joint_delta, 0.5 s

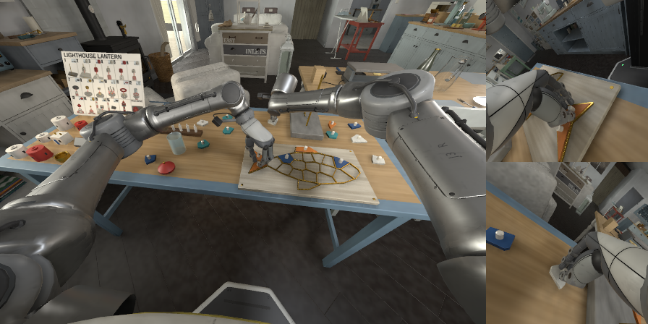R joints 96 26 -106 61 71 -47 75, 879 -51 13, 7 0 -100, 100 -5 7, 3, tips 17 39 134, 26 57 136, 7 59 135, -11 45 61. L joints 70 41 -53 105 111 -75 -45, 549 7 30, -2 -5 -100, 48 88 -5, 11, tips 16 -36 134, 26 -64 136, 7 -63 136, -12 -47 60. Torso joints 555. Base. Head 7 45. Camera 137 11 441, 69 9 -72, 13 -99 0

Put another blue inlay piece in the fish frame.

R562587476691453405669497t500513495i498493497m499495498r500501499 L495593536563538505541525t498512500i499488500m500487499r501503510 B500500500
